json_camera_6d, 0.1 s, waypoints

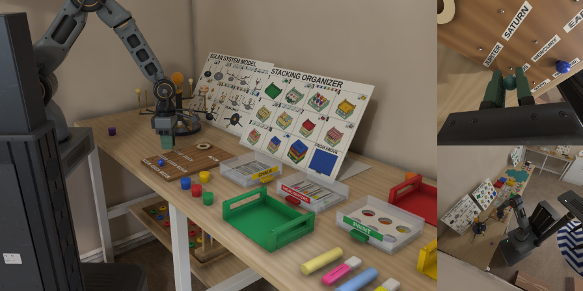R -167 -6 1303, 3 93 37, -10 37 -92, 20. Base. Camera 1285, -2 -93 -37
{"arm": {"position": [-0.167, -0.006, 1.303], "rotation": [0.995, 0.011, -0.100, -0.097, 0.369, -0.924], "gripper": 0.020}, "base": [0.000, 0.000, 0.000]}

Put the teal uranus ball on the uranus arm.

{"arm": {"position": [-0.166, -0.040, 1.295], "rotation": [0.995, 0.015, -0.101, -0.099, 0.365, -0.926], "gripper": 0.015}, "base": [0.000, 0.000, 0.000]}
